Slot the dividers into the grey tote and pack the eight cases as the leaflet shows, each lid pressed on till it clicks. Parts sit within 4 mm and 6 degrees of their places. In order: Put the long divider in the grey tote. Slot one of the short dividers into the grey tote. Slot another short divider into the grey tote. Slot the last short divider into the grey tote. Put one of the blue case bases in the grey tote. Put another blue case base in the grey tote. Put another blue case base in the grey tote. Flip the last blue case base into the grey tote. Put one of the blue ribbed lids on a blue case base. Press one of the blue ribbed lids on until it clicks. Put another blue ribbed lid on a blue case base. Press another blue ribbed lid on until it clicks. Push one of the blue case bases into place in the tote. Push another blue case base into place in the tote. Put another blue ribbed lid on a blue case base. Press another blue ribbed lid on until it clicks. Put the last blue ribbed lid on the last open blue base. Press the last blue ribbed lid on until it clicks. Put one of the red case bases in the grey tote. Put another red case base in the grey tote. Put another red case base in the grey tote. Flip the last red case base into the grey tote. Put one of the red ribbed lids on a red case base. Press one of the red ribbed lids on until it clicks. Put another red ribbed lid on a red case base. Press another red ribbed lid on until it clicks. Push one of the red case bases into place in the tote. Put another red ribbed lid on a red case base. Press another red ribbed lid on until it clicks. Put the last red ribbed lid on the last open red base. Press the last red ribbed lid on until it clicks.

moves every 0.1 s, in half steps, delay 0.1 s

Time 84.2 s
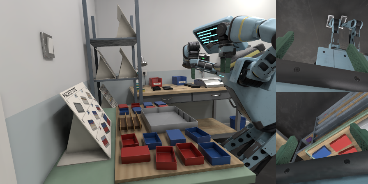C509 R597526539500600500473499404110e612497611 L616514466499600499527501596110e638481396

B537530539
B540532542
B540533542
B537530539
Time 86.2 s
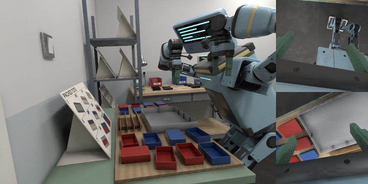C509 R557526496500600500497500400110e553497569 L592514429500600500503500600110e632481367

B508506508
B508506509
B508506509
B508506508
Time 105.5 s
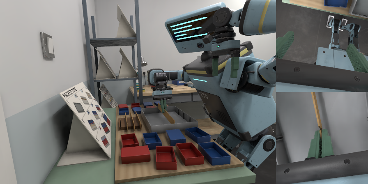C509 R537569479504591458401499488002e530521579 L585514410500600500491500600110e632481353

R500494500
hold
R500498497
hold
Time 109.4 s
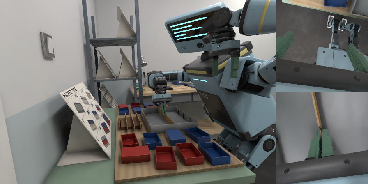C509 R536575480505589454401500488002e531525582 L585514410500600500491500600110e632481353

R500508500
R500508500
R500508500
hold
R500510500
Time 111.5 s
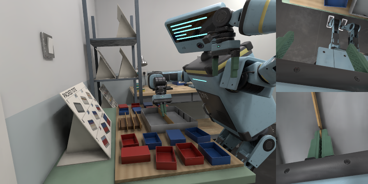C509 R536575480505589454401500488002e531525582 L585514410500600500491500600110e632481353

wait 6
R502502499
R502504499
R500506500
R500506500
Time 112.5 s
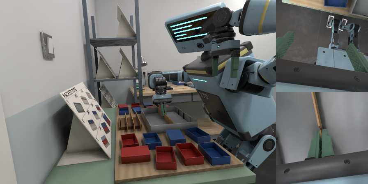C509 R537576480505589454401500488002e531526582 L585514410500600500491500600110e632481353

R500508500
R500510500
R500512500
hold
R499512498
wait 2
R500510500500500500514
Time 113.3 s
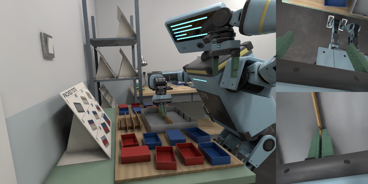C509 R537576479505588453401500488002e531526582 L585514411500600500491500600110e632481353

R500508500500500500513
R500502497
R499496498
R500496500
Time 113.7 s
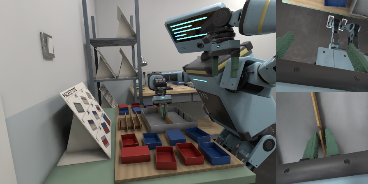C509 R537577479505588454401500488015e531527582 L585514410500600500491500600110e632481353

hold
hold
hold
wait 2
R500490500
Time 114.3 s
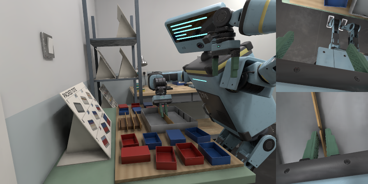C509 R537577479505588453401500488015e531526582 L585514410500600500491500600110e632481353

R501480502500500500503
R501468502
R496458501502500499503
R479456498
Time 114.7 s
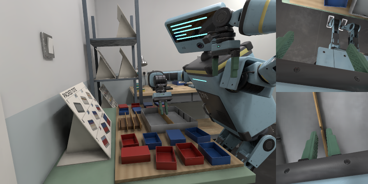C509 R537571480505588454401500488020e531524582 L585514411500600500491500600110e632481353

R456462495
R433476492503500500500e495484486
R414492491e492490479
R405498492503498500500
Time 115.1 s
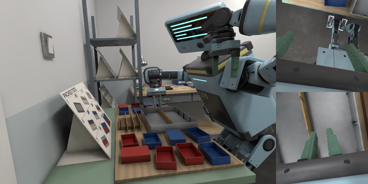C509 R523564478506589455401500488020e530520579 L585514411500600500491500600110e632481353

R404498493503498500500
R405494492503500500500
R410498492503500500500
R433512492
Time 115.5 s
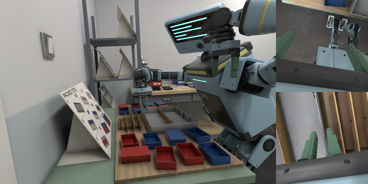C509 R504564477507590457401501487020e528521573 L585514411500600500491500600110e632481353

R460530497501500502500
R483536500
R496532501
R500522500
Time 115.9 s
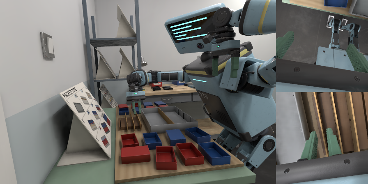C509 R497569476506590458401501487020e527523568 L585514411500600500491500600110e632481353

R500516500
hold
hold
hold
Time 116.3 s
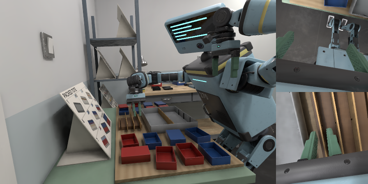C509 R497572476506590458401500487020e527525569 L585514411500600500491500600110e632481353

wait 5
R500502503500500500503
R500504503501500502497
R500508503
R498510501500500500493
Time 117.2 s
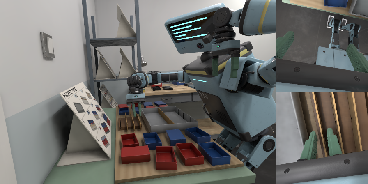C509 R496573477505591458401500487017e527525569 L585514411500600500491500600110e632481353

R498510501
R498508501
R500506503
R500504503
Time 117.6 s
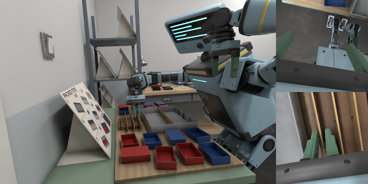C509 R496575477506591458401500487014e527526569 L585514410500600500491500600110e632481353

hold
hold
hold
R500500500501500502486
hold
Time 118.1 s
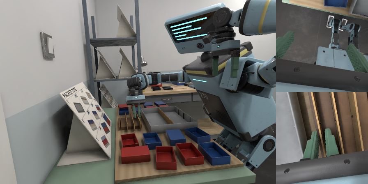C509 R496575477505591458401500487014e527527569 L585514410500600500491500600110e632481353

R500500500500500500500
R500500500
hold
hold
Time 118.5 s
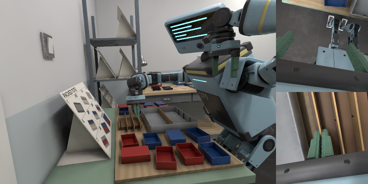C509 R496575477505591458401500487002e527527569 L585514410500600500491500600110e632481353

hold
hold
R500496500
R500490500
R500482500
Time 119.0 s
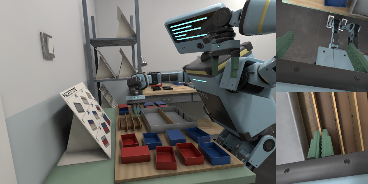C509 R496575477505591458401500487002e527526569 L585514410500600500491500600110e632481353

R498476501
R498466501e499476498
R499458498
R500450497500502500500
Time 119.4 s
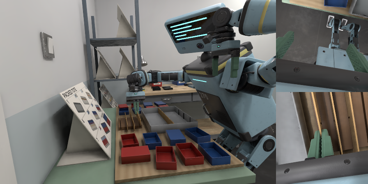C509 R496568478505591458401499487002e527523569 L585514411500600500491500600110e632481353

R505450496500506500500
R519464491500518500500
R533484488500530500500
R539496486500534500500
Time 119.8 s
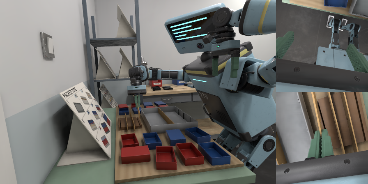C509 R500559476499591458400499500002e528517570 L585514410500600500491500600110e632481353

R539502486499534498500
R538502485499534498500
R536500481500536500500
R537500483500536500500
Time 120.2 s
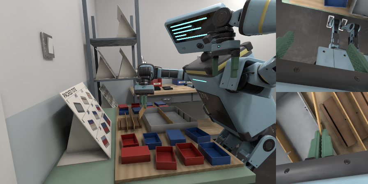C509 R507559473490591459403500523002e528514571 L585514411500600500491500600110e632481353

R535500484500534500500e500474483
R535500484500534500500
R537500483500536500500
R535500484502536499500
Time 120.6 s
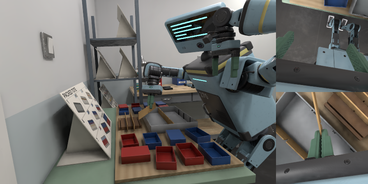C509 R515559469479590463412499548002e528509567 L585514411500600500491500600110e632481353

R534498485502536499500
R535500487500536500500
R537502486500534500500
R535500484500534500500
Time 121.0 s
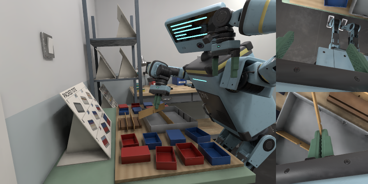C509 R523559466470591470428499570002e527506559 L585514410500600500491500600110e632481353

R537500486500536500500e503478450
R538502487500536500500
R536500489500534500500
R537500486500534500500
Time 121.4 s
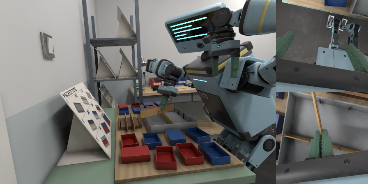C509 R532560462463591480452500588002e528501546 L585514410500600500491500600110e632481353

R538500485500536500500
R538500485500536500500
R537500486500534500500
R535508490500528500500
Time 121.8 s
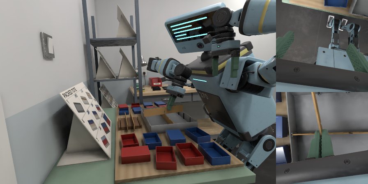C509 R539560459459591489474500596002e529500536 L585514410500600500491500600110e632481353

R528514494500522500500
R516516498500512500500
R509516499
R504514499
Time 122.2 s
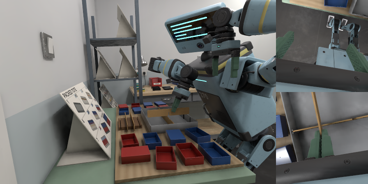C509 R544562458458590495487499599002e531500528 L585514410500600500491500600110e632481353

R503508500
R503504500
hold
hold
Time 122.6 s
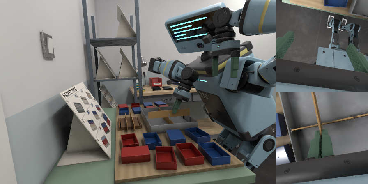C509 R545564458458591495487500599002e531501528 L585514410500600500491500600110e632481353

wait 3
R500500500500502500500
hold
hold
R499502498
hold
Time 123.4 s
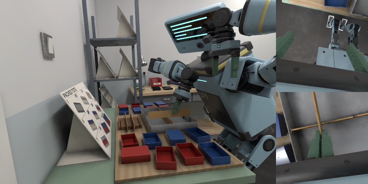C509 R545564458458591495488500599002e531501527 L585514410500600500491500600110e632481353

R500504500502500499500
R500508500
R502508499
R500506497e502496496
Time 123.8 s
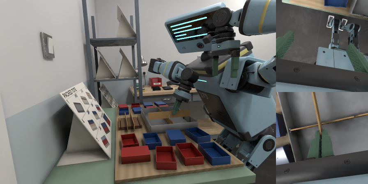C509 R545565458458591496487499599002e531502527 L585514410500600500491500600110e632481353

R499504498
R500502500502500499500
R500502500
hold
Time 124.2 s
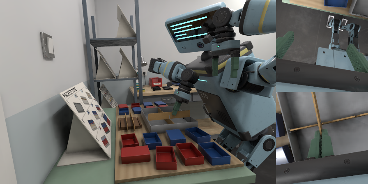C509 R545566457459591496488498599002e531501526 L585514410500600500491500600110e632481353

hold
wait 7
R500502500
R500504500
R500506500
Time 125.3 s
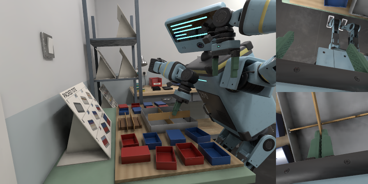C509 R545566457459591496488498599002e531501526 L585514410500600500491500600110e632481353

R500506500
R501506502
R501506502
hold
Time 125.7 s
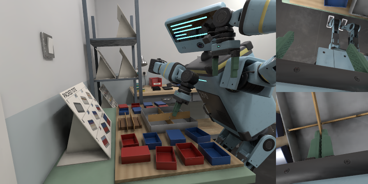C509 R545568457459591496488498599002e531502526 L585514410500600500491500600110e632481353

hold
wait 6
R499504498
R499506498
R500510500
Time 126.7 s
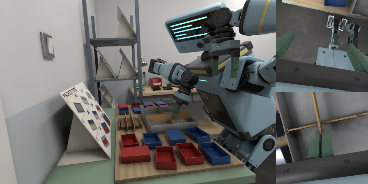C509 R545569457459591496488498599002e531502526 L585514411500600500491500600110e632481353

R500512500
R500512500
R500512500
R501514502
